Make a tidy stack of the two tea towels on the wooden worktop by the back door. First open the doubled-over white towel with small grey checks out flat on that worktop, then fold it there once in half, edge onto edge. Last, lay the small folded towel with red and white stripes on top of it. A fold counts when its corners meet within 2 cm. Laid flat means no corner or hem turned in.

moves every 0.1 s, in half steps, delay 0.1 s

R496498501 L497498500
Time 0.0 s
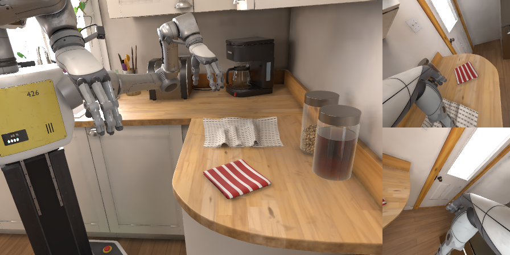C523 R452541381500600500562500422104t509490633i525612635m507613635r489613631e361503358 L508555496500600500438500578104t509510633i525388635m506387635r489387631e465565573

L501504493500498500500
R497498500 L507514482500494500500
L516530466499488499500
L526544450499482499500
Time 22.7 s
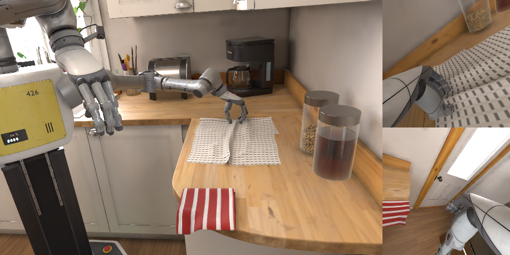C523 R452541381500600500562500422104t509490633i525612635m507613635r489613631e361503358 L544613556500600500400500497029t515472634i525427635m506426635r489426631e437570592

L502502605
L503502606m500500501
L502502605r500501500
L502502605t500495500i500502500m500501500r500504500
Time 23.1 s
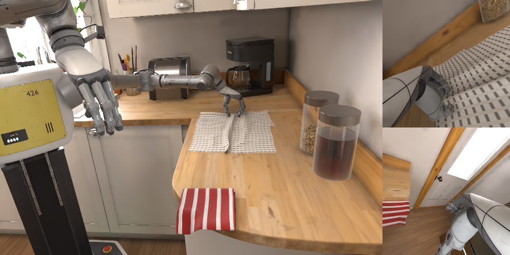C523 R452541381500600500562500422104t509490633i525612635m507613635r489613631e361503358 L545614575500600500400500497030t515473633i525427635m506427635r489426631e433569594

L502502605t501489498i499506499m500502499r500505500
L502502605t501486497i499507498m500503499
L502502605t500492498i499504499r500503500
L503500603t499500500i500501500r500502500
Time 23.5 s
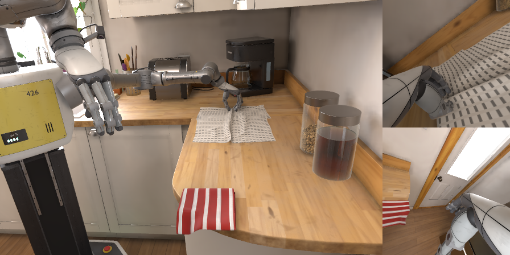C523 R452541381500600500562500422104t509490633i525612635m507613635r489613631e361503358 L546614600500600500400500497012t517461631i524433634m506431634r489431631e433567594

L503500603t498504502i500499501m500499501r500502500
L501500599t499505502i500498501
L500500595r500502500
L501502582m500500501
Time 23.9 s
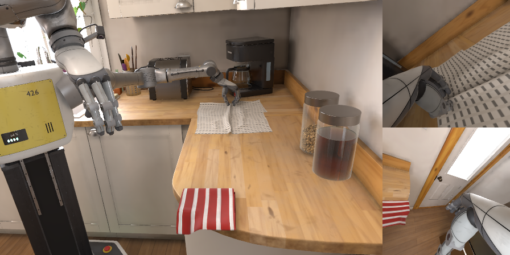C523 R452541381500600500562500422104t509490633i525612635m507613635r489613631e361503357 L547614622500600500400500497017t516465633i524433634m506431634r489434631e440564591

L501502559t499502501
L498502534t499503501i501499501r500501500
L496502516
Lr500501500
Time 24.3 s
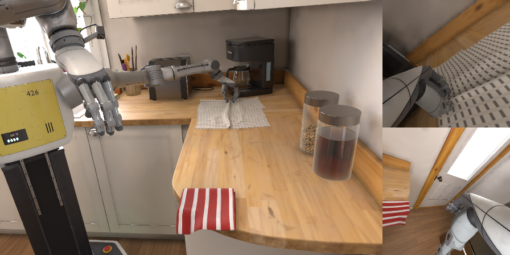C523 R452541381500600500562500422104t509490633i525612635m507613635r489613631e361503357 L548614630500600500400500497018t516466634i525432635m506431635r489435631e447562588

Lt500501500r500501500
hold
L497490500500500500500
L497476500
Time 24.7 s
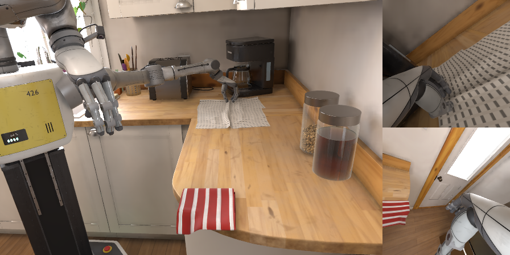C523 R452541381500600500562500422104t509490633i525612635m507613635r489613631e361503358 L548612630500600500400500497019t516466634i525432635m506431635r489436631e447562588

L494456489500504500500t499503501i500497500m500498500r500492500
L487438470500510500500t499506501i500495500m500495500r500490500
L479442444500518500500m500496500r500491500
L473466418500526500500e461518520
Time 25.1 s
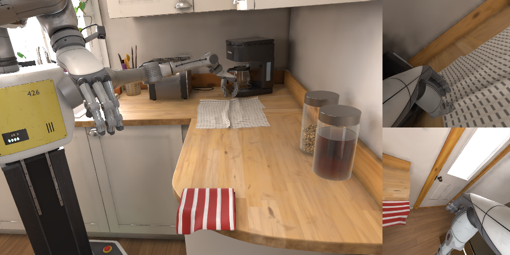C523 R452541381500600500562500422104t509490633i525612635m507613635r489613631e360503357 L546603624500600500400500504028t515471634i525427635m506427635r489427631e441559592

L472482406500532500500e465536513
L473488401499534501500e473530507
L473490399499534501500e486538500
L470488399497534500500e489540497
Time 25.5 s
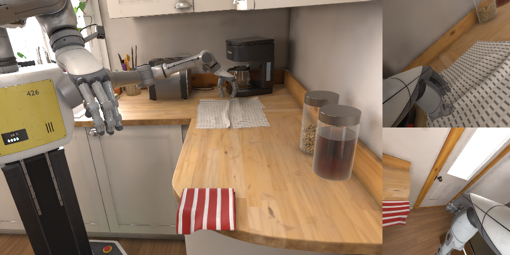C523 R452541381500600500562500422104t509490633i525612635m507613635r489613631e361503357 L540599600500600502405500531029t515472635i525427635m506426635r489426631e433566595

L470488399497534500500
L472488397497536503500
L476492399497536503500
L483500397499534501500
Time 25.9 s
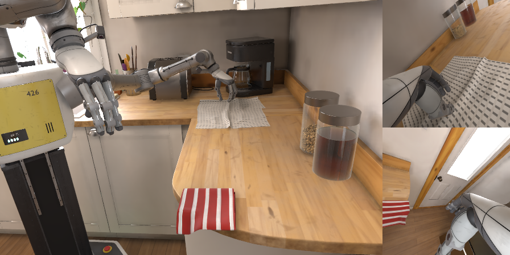C523 R452541381500600500562500422104t509490633i525612635m507613635r489613631e361503357 L535598579500600502416499555029t515472635i525427635m506426635r489426631e431570595

L490508398499534501500
L498514398497536500500
L504520398497534500500
L508524399497534500500
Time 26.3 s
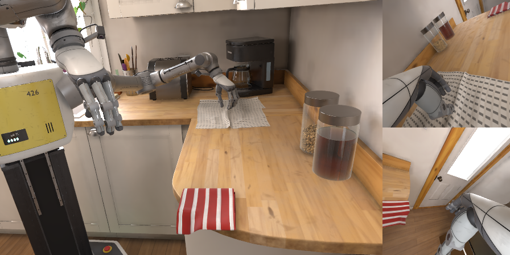C523 R452541381500600500562500422104t509490633i525612635m507613635r489613631e361503358 L535602556500600501433499574029t515472635i525427635m506426635r489426631e436572592

L509528411497530500500
L506534433499522501500
L504536459500514500500
L500534483499506499500
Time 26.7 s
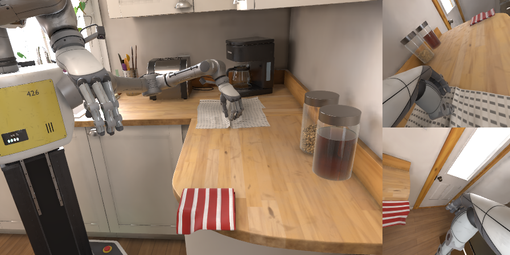C523 R452541381500600500562500422104t509490633i525612635m507613635r489613631e361503358 L537609544500600501444499583029t515472635i525427635m506426635r489426631e443575587

L497526497e500508497
hold
hold
hold
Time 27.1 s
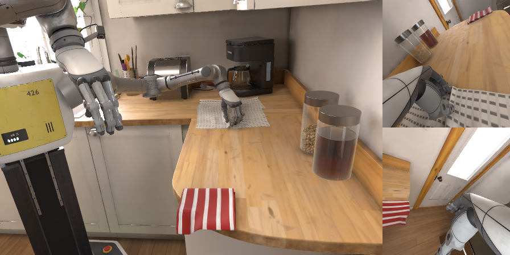C523 R452541381500600500562500422104t509490633i525612635m507613635r489613631e361503357 L537612544500600500445500583029t515472635i525427635m506426635r489426631e442575587

L497502500
L497506500
L497506500
L497504500
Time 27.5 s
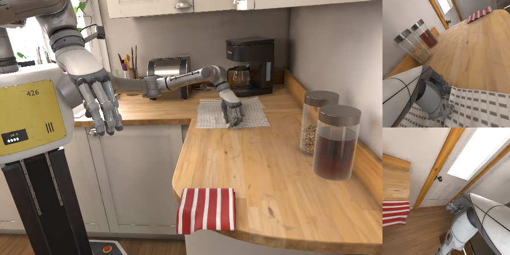C523 R452541381500600500562500422104t509490633i525612635m507613635r489613631e361503357 L537614544500600500445500583029t515472635i525427635m506426635r489426631e442576587

hold
L496502496
L492502462i500499500
L486502420t500500499
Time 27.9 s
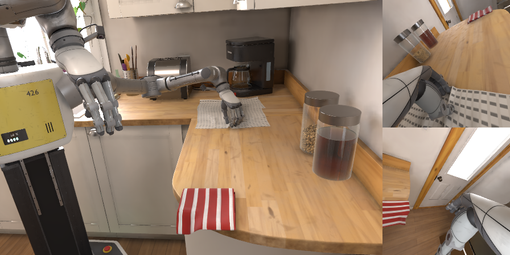C523 R452541381500600500562500422104t509490633i525612635m507613635r489613631e361503358 L537614538500600500445500583030t515474635i525428635m506426635r489426631e442577587

L480502372
L473502329t500499499i500497501
L469502285t500499500
L464502256
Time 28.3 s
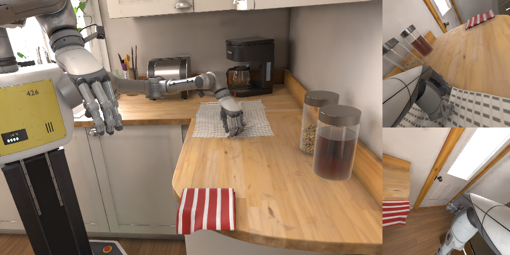C523 R452541381500600500562500422104t509490633i525612635m507613635r489613631e361503358 L533614505500600501445499583028t515473634i524429635m506427635r489426631e453577580

L462502260i500495502m500499501e607506398
L464502278i501494502e600522380
L467504293i501493502e590538361
L469504305i501492501m500498500e576548350
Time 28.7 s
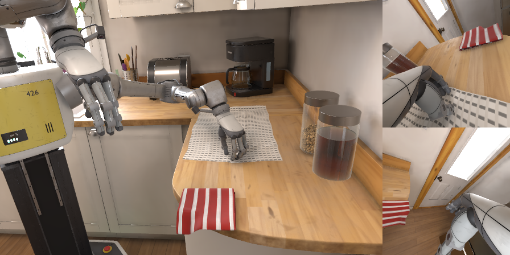C523 R452541381500600500562500422104t509490633i525612635m507613635r489613631e361503358 L526613451500600501445499583028t515472634i524429635m506427635r489426631e475579555

L471504332i501492501e554550358
L477504386
L486502439i501493501
L493502479m500501500
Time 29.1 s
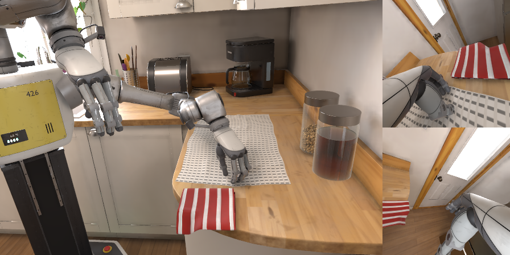C523 R452541381500600500562500422104t509490633i525612635m507613635r489613631e361503358 L523613430500600501445499583030t515472634i524426635m506425635r489426631e483586533

Li501495501
L497504500i501497501
hold
L496498499t499504500i501494501m500497500r500497500
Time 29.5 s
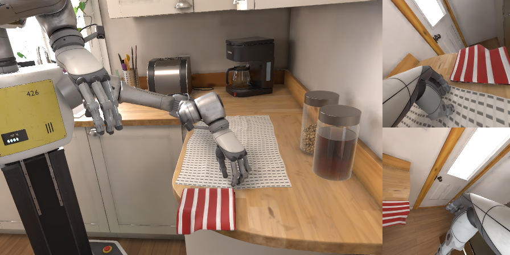C523 R452541381500600500562500422104t509490633i525612635m507613635r489613631e361503358 L522613430501600500445500583031t515472634i525424636m506426635r489426631e483587532

L497482500t499507500i501490500m500493500r500493500
L496462507t498510500i501486500m500490500r500490500
L492440526t498510500i499491499m500489500r500489500
L489436548t498511500i499494499m500489500r500489500
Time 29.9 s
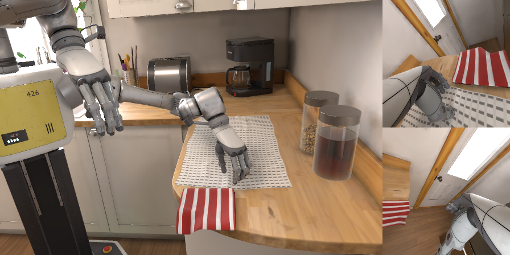C523 R452541381500600500562500422104t509490633i525612635m507613635r489613631e361503358 L522604433501600500445500583055t513483634i525410636m506414635r489413631e484582534

L487452577500502500500t498511500i499495500m500489500r500489500
L483468595i500496500r500493500
L483476601
L483480601499502501500e453484586
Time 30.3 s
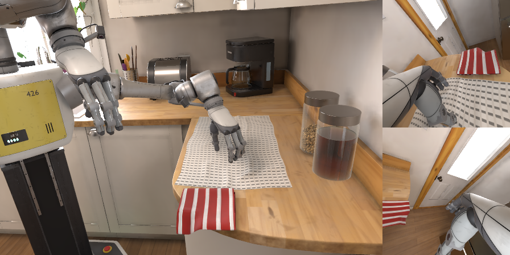C523 R452541381500600500562500422104t509490633i525612635m507613635r489613631e361503358 L519598451501600500446501584071t512492634i525406635m506405635r489405631e478574553

L483480601e449498576
L482480602
L482478602
L482480602503502500500
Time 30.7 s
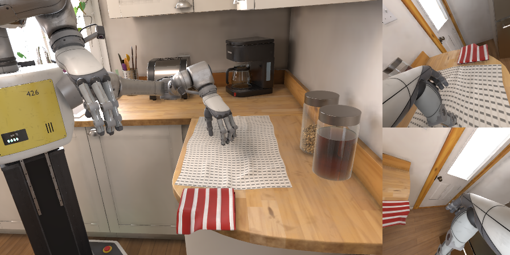C523 R452541381500600500562500422104t509490633i525612635m507613635r489613631e361503358 L516594472501600498446502584071t511493634i525406635m506405635r489405631e466575569

L483482603
L485486605501504501500
L487494605501504501500
L487500605501504501500
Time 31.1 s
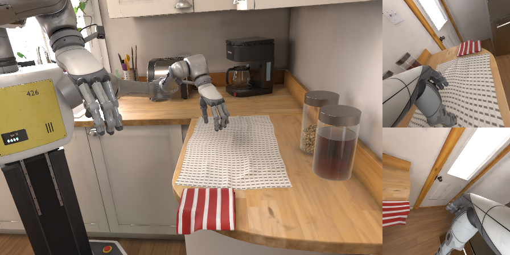C523 R452541381500600500562500422104t509490633i525612635m507613635r489613631e361503358 L513591495501600498449502586071t511493634i525406635m506405635r489405631e452580579

L487506605501506501500
L490510605501508501500
L490512605501508501500
L490512605501508501500
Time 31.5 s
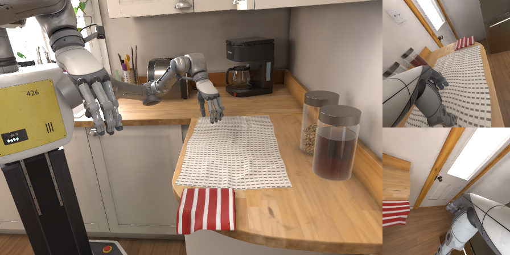C523 R452541381500600500562500422104t509490633i525612635m507613635r489613631e361503358 L510593517501600498453502588071t511493634i525406635m506405635r489405631e438585586

L490512605501506501500
L490512605501506501500
L489514606501508501500
L490514605503508500500
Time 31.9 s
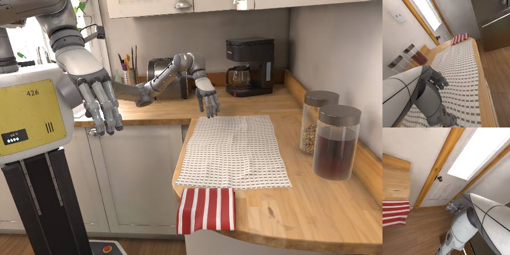C523 R452541381500600500562500422104t509490633i525612635m507613635r489613631e361503358 L509596540500600498459502591071t511493634i525406635m506405635r489405631e428586590

L490512599503506500500
L490510588501506501500
L492508565
L495506543500502500500
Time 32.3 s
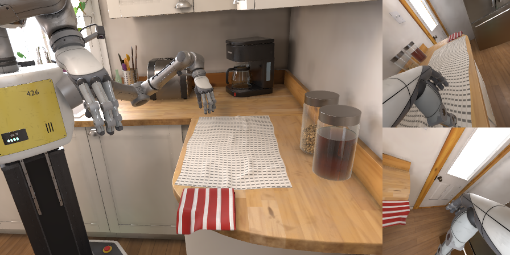C523 R452541381500600500562500422104t509490633i525612635m507613635r489613631e361503358 L507599559500600498463502593071t511493634i525406635m506405635r489405631e423585592

hold
hold
L497498500
hold
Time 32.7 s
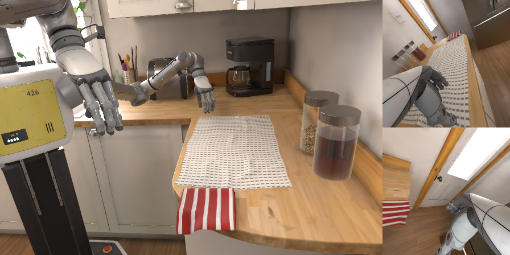C523 R452541381500600500562500422104t509490633i525612635m507613635r489613631e361503357 L507599560500600498463502593071t511493634i525406635m506405635r489405631e422585592

R496498501
R496502504503500500500
R497508511508500500500
R499514521516502498500e503506500
R498522531524504498500e501506499
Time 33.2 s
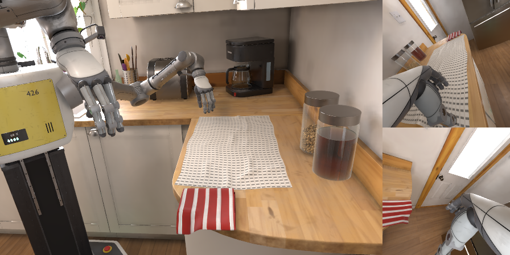C523 R452543384500600507562505422104t509490633i525612635m507613635r489613631e361504357 L507599560500600498463502593071t511493634i525406635m506405635r489405631e423585592

R496526544533504498500e503514494
R497528552540506499500e504518493
R497530561547512501500e504518493
R497526569555516501500e503520491
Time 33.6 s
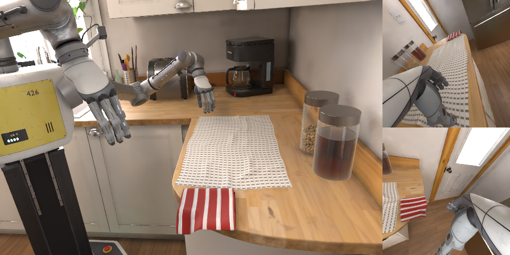C523 R452549396501594534557527423104t509490633i525612635m507613635r489613631e361507356 L507599560500600498463502593071t511493634i525406635m506405635r489405631e422585592

R497520578564520503500e501526490
R498512579571526507500e503532489
R501500576577534510500e501532487
R507488571582542516500e500532486
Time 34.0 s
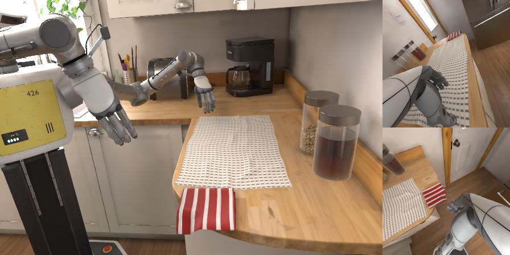C523 R453551415509565575541567437104t509490633i525612635m507613635r489613631e361513353 L507599560500600498463502593071t511493634i525406635m506405635r489405631e423585592

R516476561588548521500e500536486
R528466546592554528500e500540486
R539458529594558535500e501542487
R551454513598560540500e503544489
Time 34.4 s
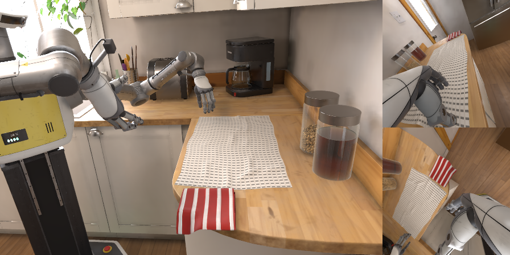C523 R460542426536512593505599486104t509490633i525612635m507613635r489613631e360520350 L507599560500600498463502593071t511493634i525406635m506405635r489405631e422585592

R564452503601562542500e506546491
R573456493601564545500e514550497
R580466492600562549500e520552503
R582482493600562552500e526552508
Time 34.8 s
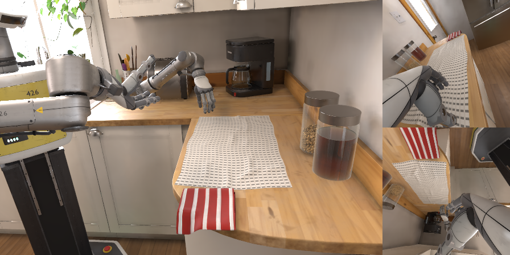C523 R479531425577473558483578560104t509490633i525612635m507613635r489613631e363529350 L507599560500600498463502593071t511493634i525406635m506405635r489405631e422585592

R575506500594560558500e533554515
R561536509583554561500e534554519
R543564519573548565500
R523590531562542571500
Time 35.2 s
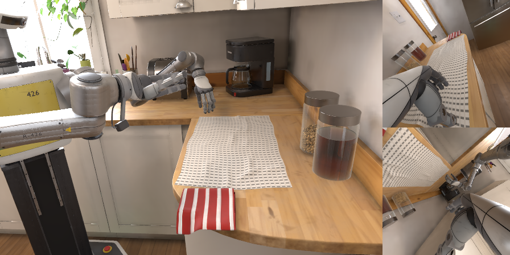C523 R495542425600502504495514599104t509490633i525612635m507613635r489613631e370539353 L507599560500600498463502593071t511493634i525406635m506405635r489405631e423586593

R502604538552538576500e536544526
R481616540545536580500e530542526
R465616536539532580500e524534524
R455608523534532580500e519526521
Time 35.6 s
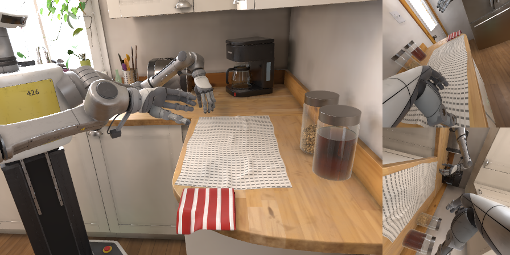C523 R492566431585552490519488597104t509490633i525612635m507613635r489613631e376549358 L507599560500600498463502593071t511493634i525406635m506405635r489405631e422586592

R451594508532534579500e516516518 Le506502497
R448576494529536576500e514506514
R449562484525536569500e510504510
R454540478522534560500e507498507
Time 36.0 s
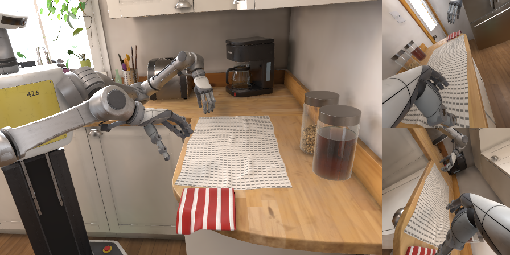C523 R478587430535593491555488583104t509490633i525612635m507613635r489613631e378552361 L507599560500600498463502593071t511493634i525406635m506405635r489405631e423586592

R460528478521530551500e506500506
R464518482518526542500e504500504
R469510486512520534500e504498504
R479506490507514524500
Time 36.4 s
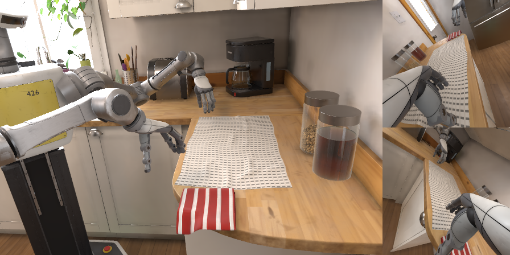C523 R471592426507600498570497572104t509490633i525612635m507613635r489613631e378552361 L507599560500600498463502593071t511493634i525406635m506405635r489405631e423586592

R487502496506508514500
R493498499
R496498499
hold
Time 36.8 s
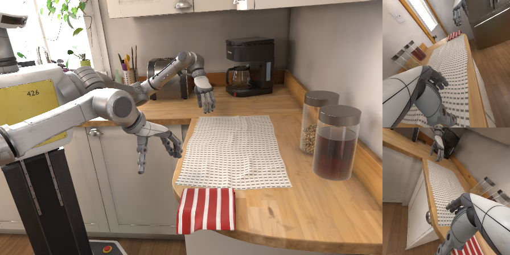C523 R469592426500600500572500569104t509490633i525612635m507613635r489613631e378552361 L507599560500600498463502593071t511493634i525406635m506405635r489405631e423586592

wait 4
R494496500
hold
hold
hold
R510506510t500502501i500497501m500497500r500497500 L497502506
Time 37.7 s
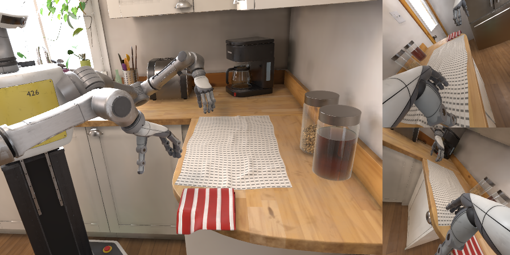C523 R469592426500600500572500569104t509490633i525612635m507613635r489613631e377552360 L507599560500600498463502593071t511493634i525406635m506405635r489405631e423586592

R524516521t501506501i500494501m500494500r500494500 L499506510
R544530535t501509500i500491500m500491500r500491500 L499514516
R559540543t502510500i500490499m500490500r500490500 L499520518
R564544549501498499500t502510500i500491499m500489500r500489500 L499522518
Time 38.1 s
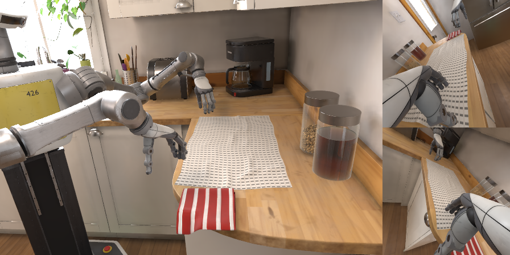C523 R478598432500600500572500569087t510500634i525602635m506603635r489604631e385555370 L507602563500600498463502593071t511493634i525406635m506405635r489405631e422587592

R560544547t500505500i500498500m500498500r500495500 L500522517
R542542535t501520500i500490501m500493500r500495500e536504557 L499524513
R521540518t500502500i500497500m500498500r500498500e517492531 L497530509501502499500
R509536506t500507500i500495500m500496500r500498500e507490515 L496532504
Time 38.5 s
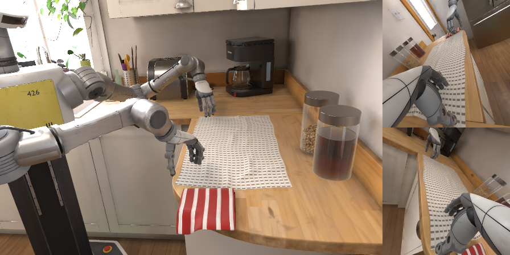C523 R488607440500600501572500570066t512513634i525594636m506596635r489597631e392556381 L508608566500600498463502593071t511493634i525406635m506405635r489405631e421589591

R501532501500500497500t499493500i500502500r500499500e507488510 L496528501
R497518500 L497516500
hold
R496498501 L497498500
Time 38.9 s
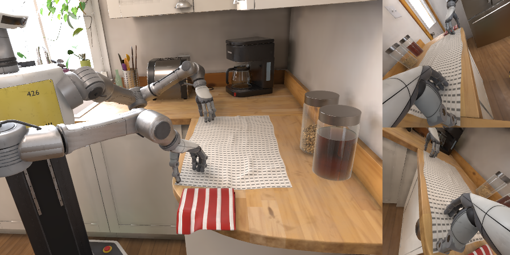C523 R489613440501600501571499570071t512508634i525594636m506595635r489595631e393554382 L508613566501600499464501593071t511493634i525406635m506405635r489405631e420591591

hold
hold
R496502501 L497500500
R497504500 L497504500
R497504500
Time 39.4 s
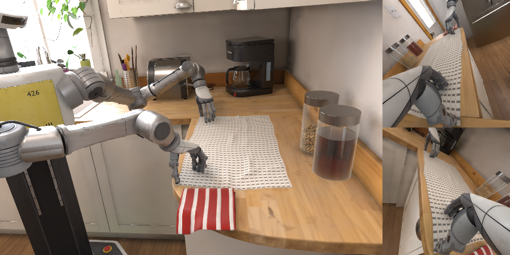C523 R489613440501600501572499570071t511507634i525594636m506595635r489595631e393555382 L508614566501600499464501593071t511493634i525406635m506405635r489405631e420592591

Rt500502500m500499500r500497500
R497504500t500507500i500497500m500498500r500495500 L497500500
Rt500513500i500494500m500496500r500495500 Lt500498500i500502500m500502500r500502500
Rt501525497i499487499m500492499 L497502497t500495500i500503500r500505500
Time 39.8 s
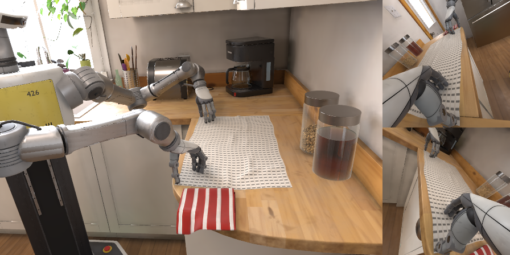C523 R489613440501600500572499570063t512512634i525590636m506592635r489590631e393555382 L508614566501600499464501593070t512493634i525407635m506406635r489406631e420592590

R499504504t503537493i499481498m500488498r500497500 L499502496t501484499i499508500m500504500r500506500
R500504506t502531492i499482497m500487498r500494500 L499502496t502468496i499516499m500509499
R499502504t500515496m500490499r500493500 L497502494t504455489i498525497m500514498r500504500
R499500501t497497501i500497499m500497500r500496500 L497502494t503466490i499522496m500516498r500506500
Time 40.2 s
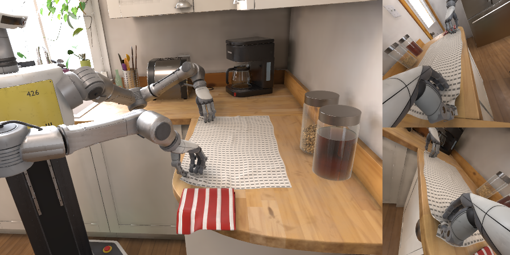C523 R489614441501600501571499570015t518544628i524573633m506577633r489584631e393555383 L508614565501600499464501593018t518455628i524425634m506418634r489412631e420592590

R499500501t496485505i501503501m500501501r500497500 L496500496t500484494i499517496m500511498r500507500
Rt495475505i501510502m500507502r500501500 L497498494t496505502i500502500m500503500r500504500
R497498503t497484504i501506502m500502502r500496500 L497498494t495518507i501494502m500500501r500505500
R499500504t497485502i501508501m500504501r500501500 L497498494t494529508i501486503m500494502r500501500
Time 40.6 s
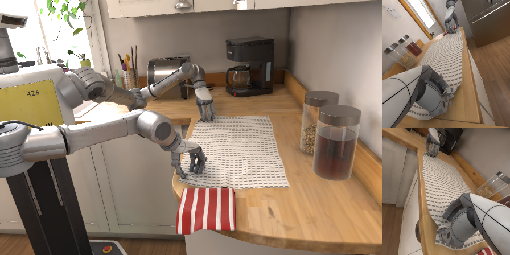C523 R489614442501600501571499570039t515526633i525580635m506582635r489583631e394555383 L507614564501600499464501593012t518456629i524431633m506424633r489418631e419593590

Ri500502501m500499501r500498500 L497498494t496520505i501491502m500499502r500504500
R499504501t499492501i500500501m500499500 L497500494t497514503i501490502m500497502r500499500
R499506501t500499501i500498500 L499502496i501496501m500501500r500502500
R500506503r500497500 L499502496
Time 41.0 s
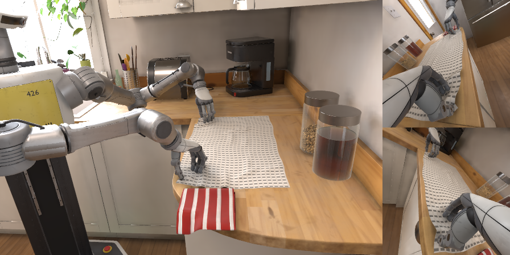C523 R490613442501600501572499570045t514520634i525581636m506580635r489581631e394555384 L507614563501600499464501593038t514475634i525420636m506421635r489420631e420592590

R500506503t501513498i499492498m500496499r500494500 L499504496t500501500i500501500m500502500
R500506506t503530492i498483496m500492498 L499506496t500498500m500500501r500504500
Rt505544483i498476493m500487496r500496500 L497504494t501487498i499507499m500502500r500505500
R500502506t504537483i498479493m500487496r500496500 L497504494t503471492i499515497m500507498
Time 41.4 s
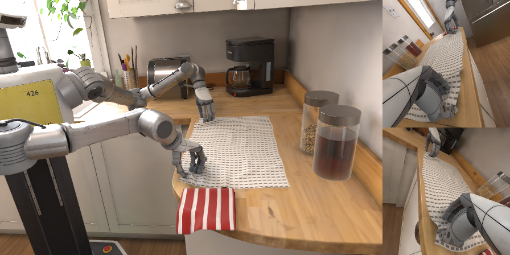C523 R490614443501600501572499570004t519548627i523564632m506572633r489575631e395555385 L507614562501600500464501593036t514475634i525422635m506423636r489424631e420593590

R499500504t501520491i499486496m500489498r500494500 L497504494t505458483i498523493m500512496
R499500504t500514494i499486496r500494500 L496502496t504464482i498522492m500513496r500503500
R497502503t500514494m500496500r500494500 L496498496t501479489i499515494m500510497r500505500
R499504504t500512495i499486496m500496500r500494500 L497500494t501482491r500505500
